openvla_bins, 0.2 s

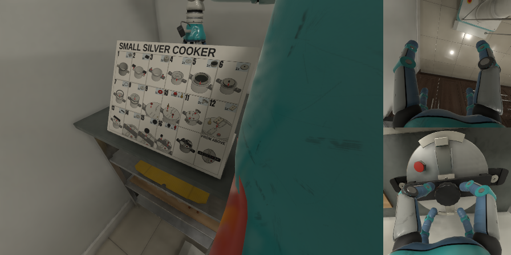R 10 -267 529, 0 79 61, -25 -59 76, 66, tips 0 -39 123, 39 0 123, 0 40 123, -39 0 123. L -344 259 -91, 0 79 61, 87 -31 40, 126, tips 0 73 123, 73 0 123, 0 -73 123, -73 0 123. Base. Head -60 38. Camera 296, 0 -79 -62

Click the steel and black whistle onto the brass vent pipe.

131 120 126 128 127 127 132 128 128 128 128 128 128 128 128 128 128 128 128 128 128 128 128 128 128 255 128 128 128 128 128 128 128 128 128 128 128 128 128 128 128 128 128
